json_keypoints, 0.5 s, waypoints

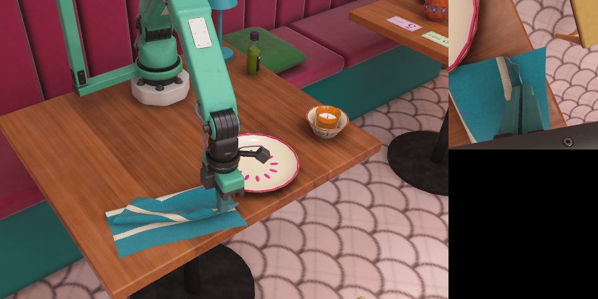R 532 -161 791, 0 0 -100, 98 -21 0, 1. Camera 1139 -616 1578, -62 46 -64, 60 80 1
{"arm": {"points": [531.7, -160.8, 911.5, 521.4, -158.6, 791.5, 542.1, -163.0, 791.5]}}

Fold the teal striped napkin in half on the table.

{"arm": {"points": [504.7, -152.3, 971.3, 494.1, -149.0, 851.3, 514.0, -154.7, 851.2]}}
